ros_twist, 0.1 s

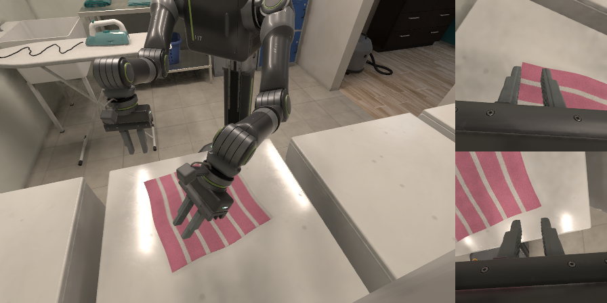R 663 64 161, 13 10 -99, 60 -80 0, 26. L 784 309 150, 59 -26 -76, -40 -92 0, 26. Camera 929 494 595, -62 -33 -71, -48 88 0

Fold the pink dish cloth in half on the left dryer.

right_twist: {linear: {x: 0.000, y: 0.005, z: -0.074}, angular: {x: 0.00, y: 0.00, z: 0.00}}
right_gripper: {position: 0.026}
left_twist: {linear: {x: 0.000, y: -0.001, z: -0.087}, angular: {x: 0.00, y: 0.00, z: 0.00}}
left_gripper: {position: 0.026}
